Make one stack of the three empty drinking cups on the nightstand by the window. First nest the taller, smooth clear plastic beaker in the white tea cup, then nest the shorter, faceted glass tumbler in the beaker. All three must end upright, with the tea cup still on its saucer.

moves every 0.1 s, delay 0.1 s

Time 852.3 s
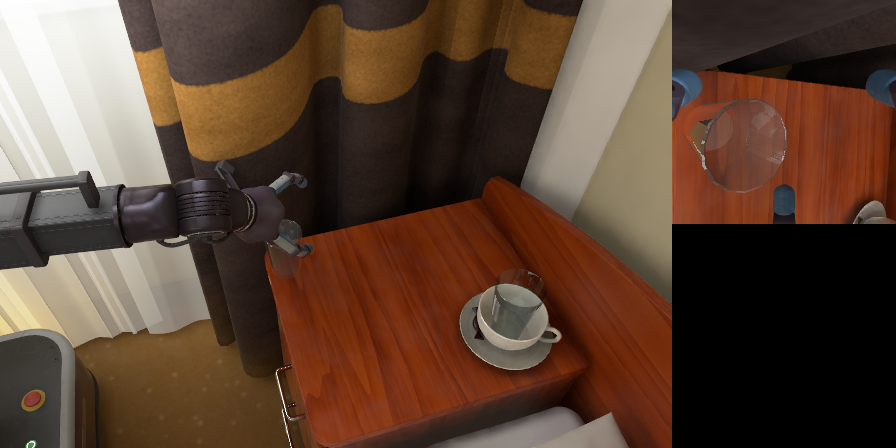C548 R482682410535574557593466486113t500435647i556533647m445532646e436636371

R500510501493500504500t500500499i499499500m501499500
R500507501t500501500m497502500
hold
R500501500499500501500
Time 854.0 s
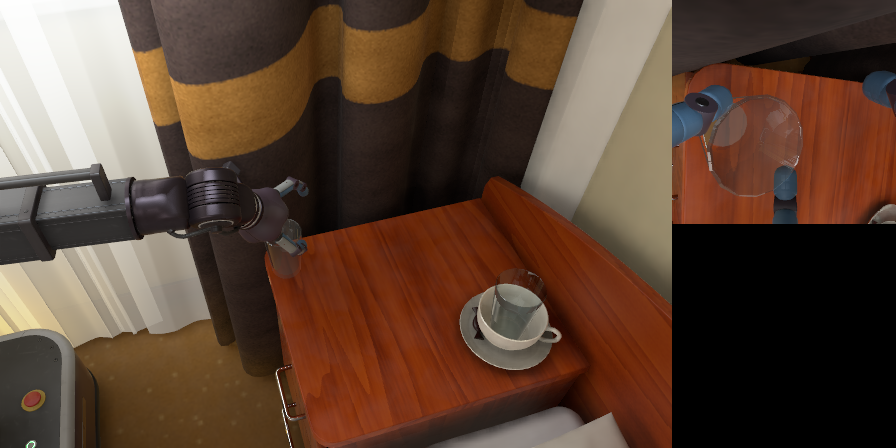C548 R482684410532579552594469488085t500455646i555531647m464523648e438636373

Rt500511498m508489498
Rt500512499m507488498
hold
hold
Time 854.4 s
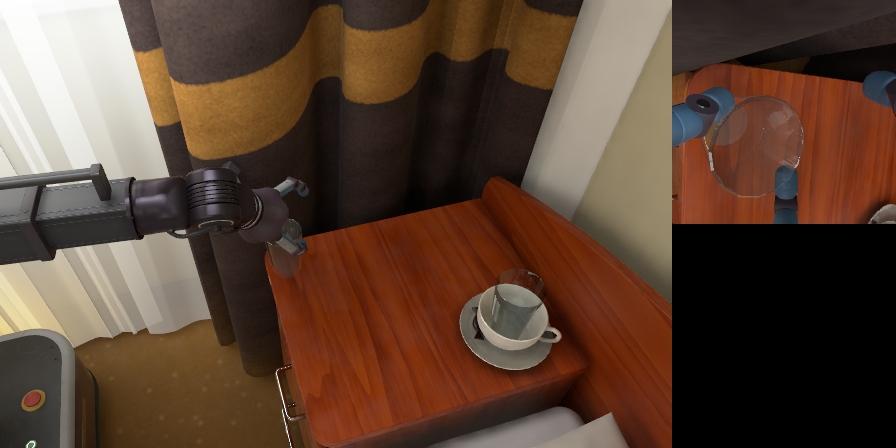C548 R482684410532579552594469488084t500456646i555531647m463523648e438636373

hold
R500496500e501496500
R500490500e501490500
R500482500e501482500
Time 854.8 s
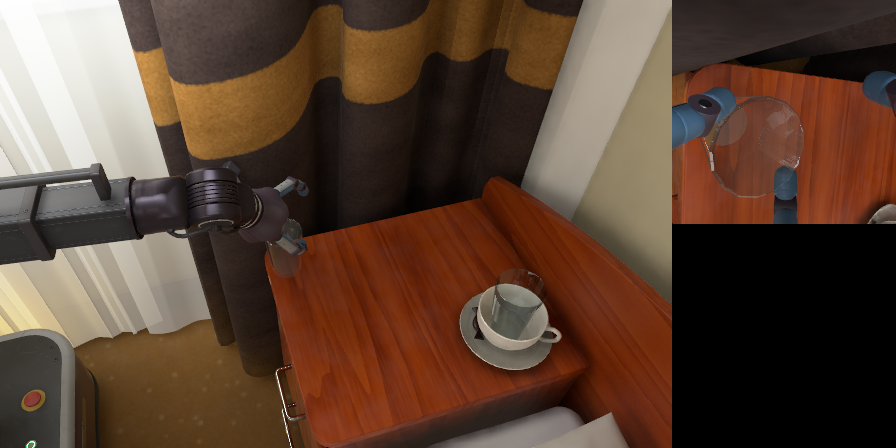C548 R482684410532579552594469488084t500457646i555531647m463523648e438635373

R500473500e500476499
R500465500e498471497
R500462500e498469496
R500461500e498469497
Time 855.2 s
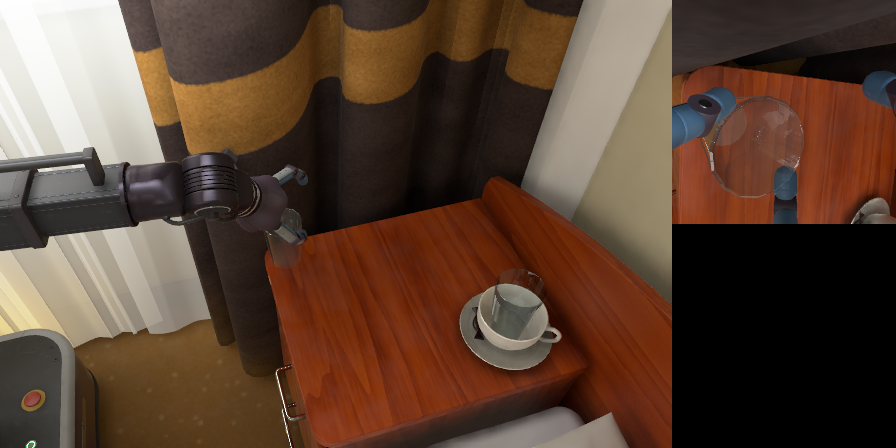C548 R482675410533578553594469488084t500457646i555531647m463523648e437627373

R500464500e499469498
R500464500e500469499
R500464500e500469499
R500465500e500469499
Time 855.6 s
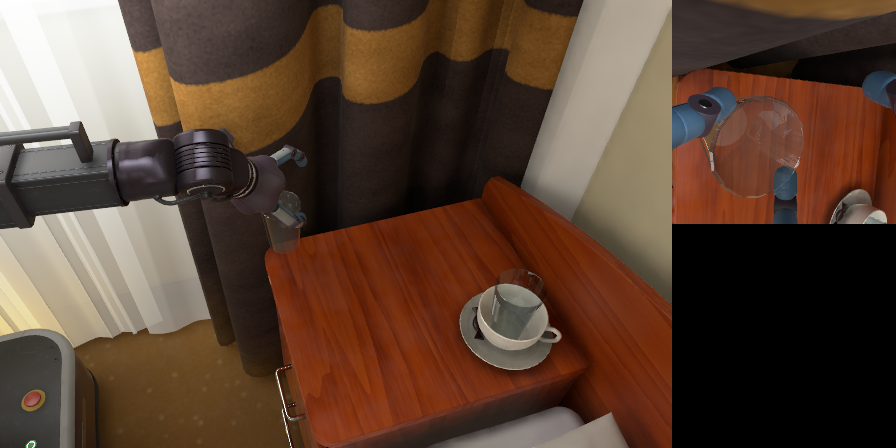C548 R482665410533578554594469488084t500457646i555531647m463523648e437617373

R500465500e500469499
R500465500e500469499
R500466500e500469500
R500471500e502469502
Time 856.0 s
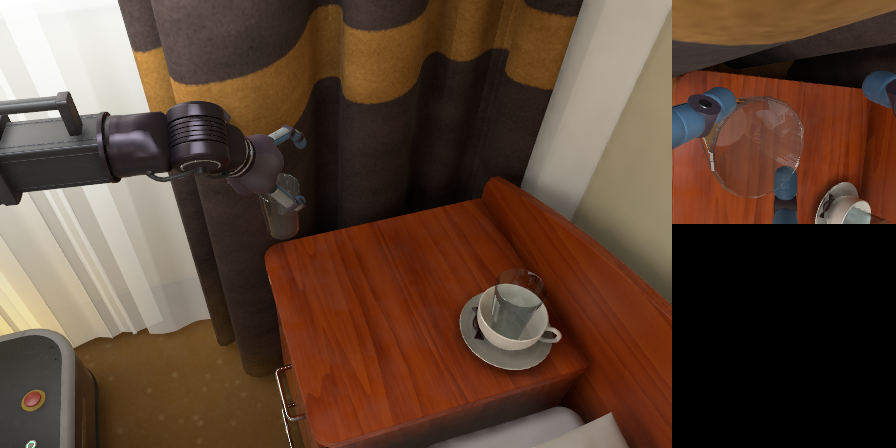C548 R482655410533578553594469488084t500457646i555531647m463523648e437607373

R500478500e502476502
hold
hold
hold
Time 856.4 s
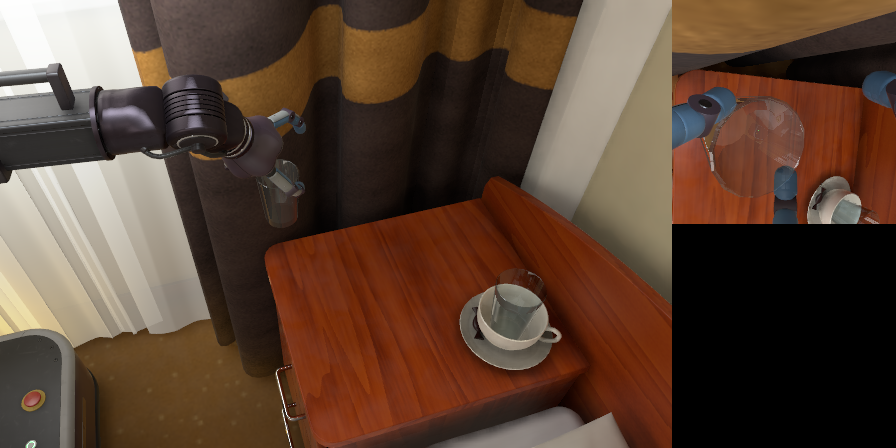C548 R482649410532579552594469488084t500457646i555531647m463523648e438601373

hold
R511500495500503500500
R525500490500507500500
R543500483500512500500
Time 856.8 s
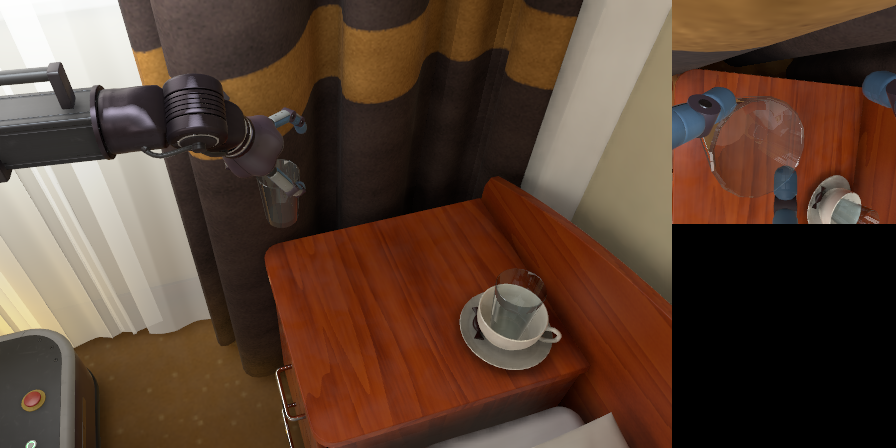C548 R484649409533579551594469486084t500457646i555531647m463523648e439601373

R557500478500516500500
R565500475500518500500
R569500473500520500500
R571499473500520500500
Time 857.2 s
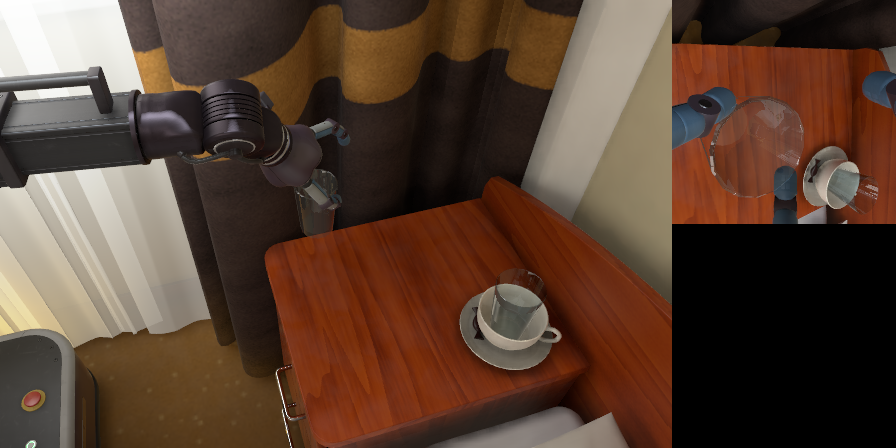C548 R503649402542579545590470470084t500457646i555531647m463523648e453601371

R571499473500520500500
R571499473500520500500
R571500473500521499500
R571500473499521500500
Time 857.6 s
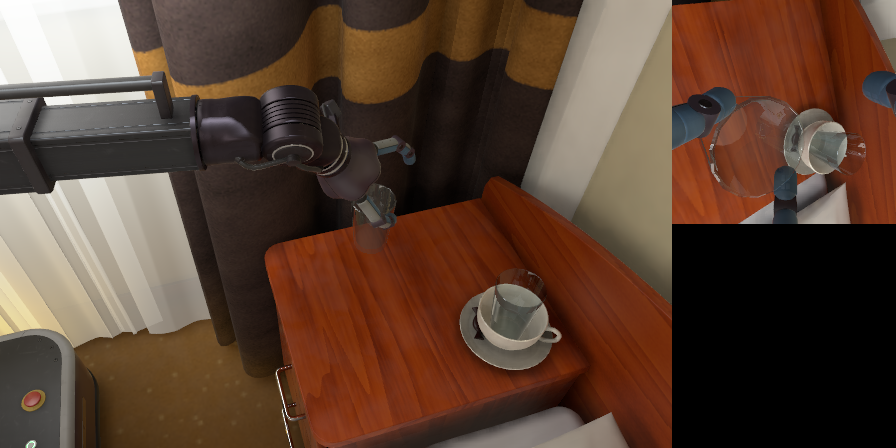C548 R525649393550579535582470451084t500457646i555531647m463523648e470601369

R571500473499520500500
R571499473499520500500
R571499473500520499500
R571499473500520499500
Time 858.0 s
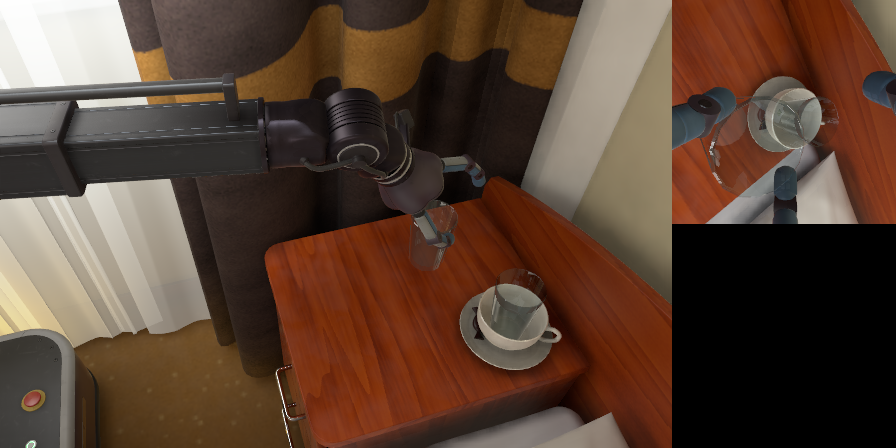C548 R548649384556579523569470435084t500457646i555531647m462523648e488601368

R571499474500520499500
R567500475500519500500
R561500477500518500500
R549500481500514500500
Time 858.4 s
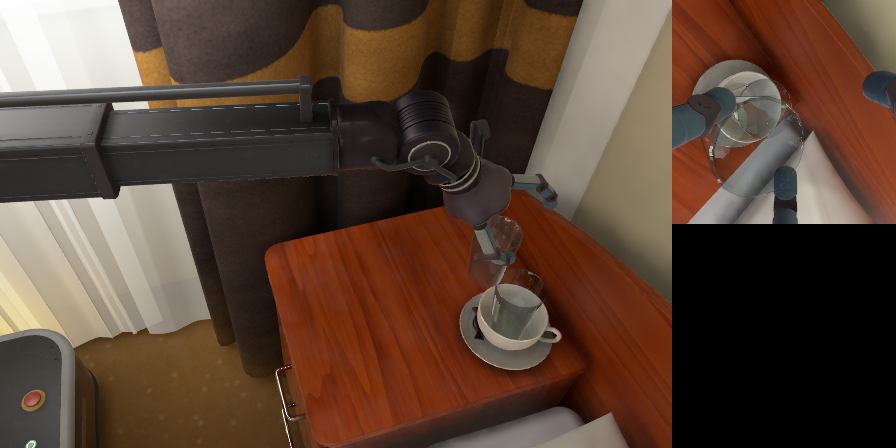C548 R569649376560579511554470422084t500457646i555531647m462523648e507601367

R537499486500511499500
R523499491
hold
hold
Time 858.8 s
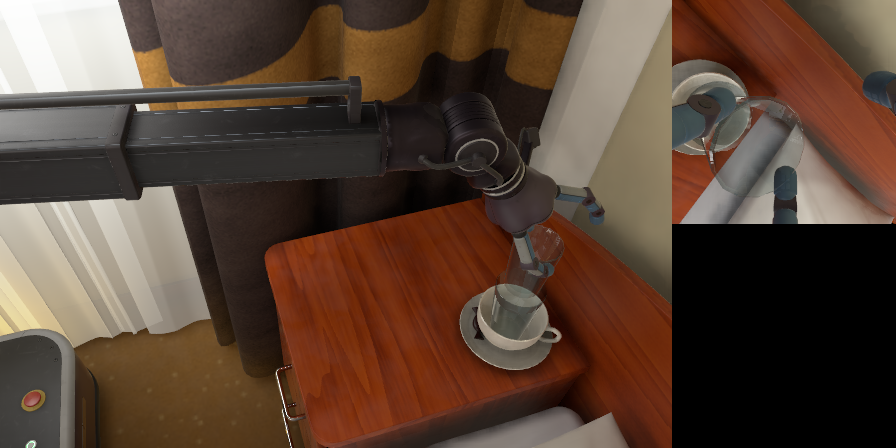C548 R579649372561579506547470417084t500457646i555531647m462523648e516601367

hold
hold
R500501500
R500505500e500505501
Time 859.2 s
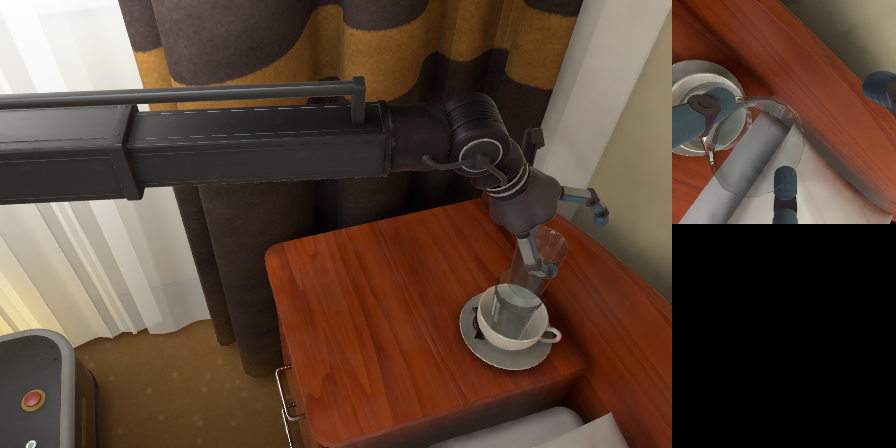C548 R579649372561579505546470417084t500457646i555531647m462523648e516601367

R500512500e500513501
R499522500e501520501
R499531500e502527501
R499536500e504530501
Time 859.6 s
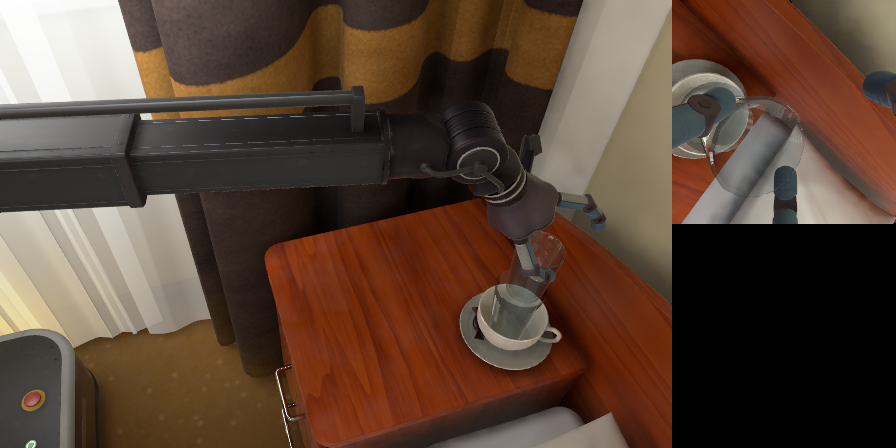C548 R579654372561579505546470417084t500457646i555531647m462523648e516606367

R500537500500500500500e504531501
R500537500e503531501
R500535500e502531501
R500533500e500531501
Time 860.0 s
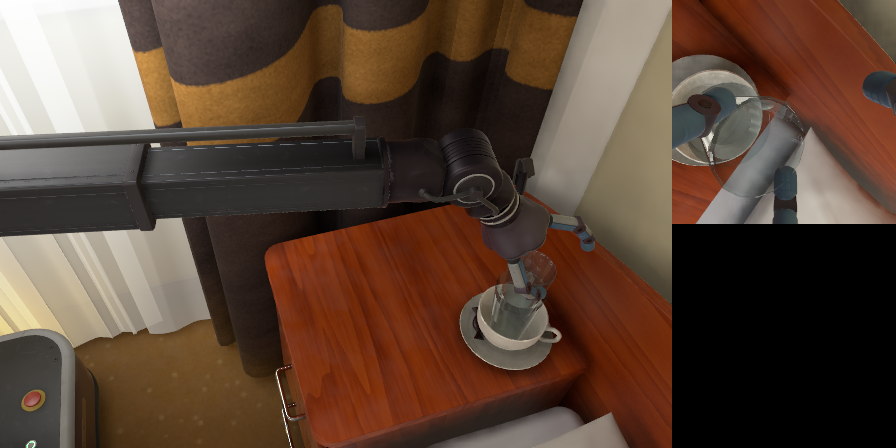C548 R579665372560580505547470417084t500457646i555531647m462523648e517616367

R500527500e497530501
R500518500e498520501
hold
hold
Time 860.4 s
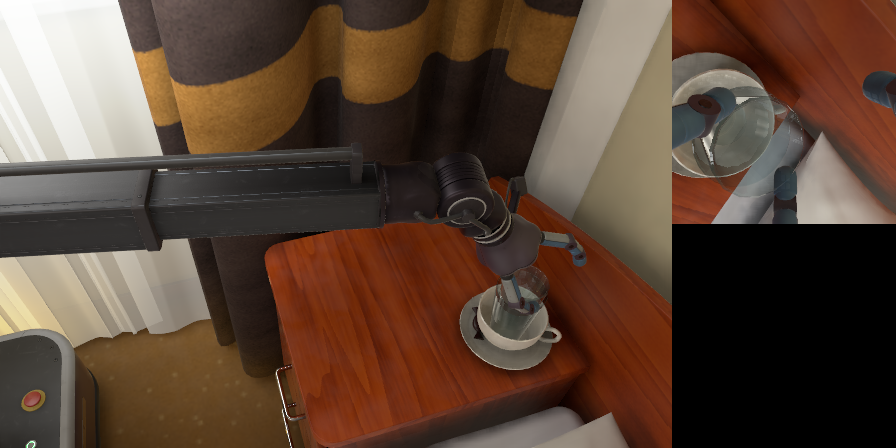C548 R579672372561579505546470417084t500457646i555531647m463523648e516623367

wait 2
Rt500499500m503497499
Rt500499500m501499500
Rm499500500
Ri501501500
Rt500499500i502501500m498500500
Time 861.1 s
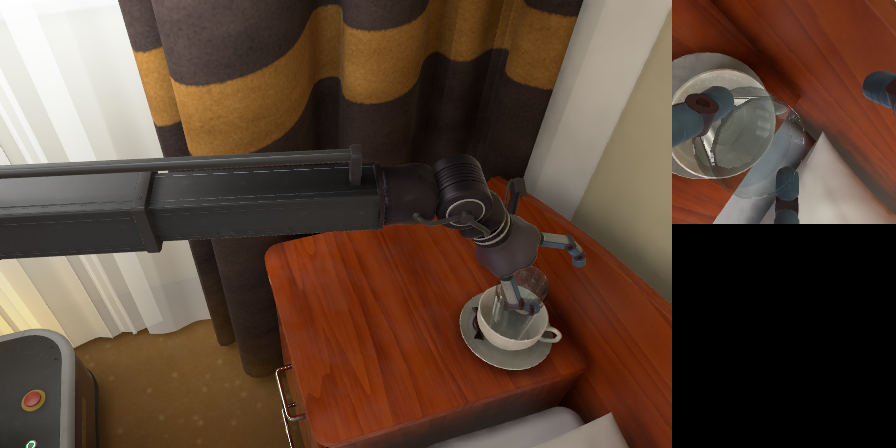C548 R579672372561579505546470417087t500455646i556532647m461525648e516623367

Rt500498500i503502500m497500500
Rt500494500i505503500m494502500
Rt500483500i509505500m486507499
Rt500480500i513508500m483509499
Ri510506500m486507499
Ri504502500
